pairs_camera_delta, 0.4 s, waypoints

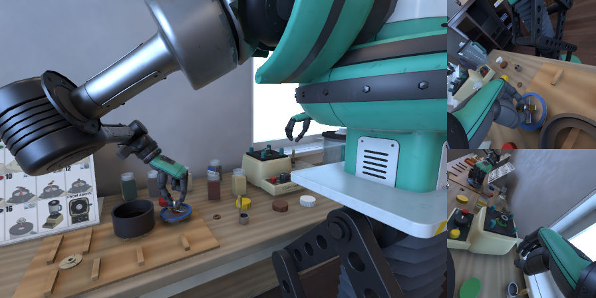R 311 -46 958, -23 94 25, -97 -24 0, 10, tips 15 35 124, 21 59 125, 4 60 125, -12 60 122, -27 62 109. L -137 149 623, 3 97 24, -100 3 3, 3, tips 15 -34 123, 16 -58 125, 6 -46 63, -10 -42 56, -22 -41 51. Base. Camera 343, -3 -97 -24

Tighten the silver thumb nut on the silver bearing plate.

R: position x=+0 y=+0 z=+0 grip=+1 thumb thumb_x=+0 thumb_y=+0 thumb_z=+0 index index_x=+0 index_y=+0 index_z=+0 middle middle_x=+0 middle_y=+0 middle_z=+0 ring ring_x=+0 ring_y=+0 ring_z=+0 little little_x=+0 little_y=+0 little_z=+0 | L: position x=+0 y=+1 z=+0 rotation rx=-0.2 ry=+0.2 rz=+0.1 grip=+5 thumb thumb_x=+0 thumb_y=+4 thumb_z=+0 index index_x=-1 index_y=-4 index_z=+0 middle middle_x=+0 middle_y=+0 middle_z=+0 ring ring_x=+1 ring_y=+0 ring_z=+0 little little_x=+1 little_y=+1 little_z=+1 | base forward=+0 left=+0 turn_left=+0.0
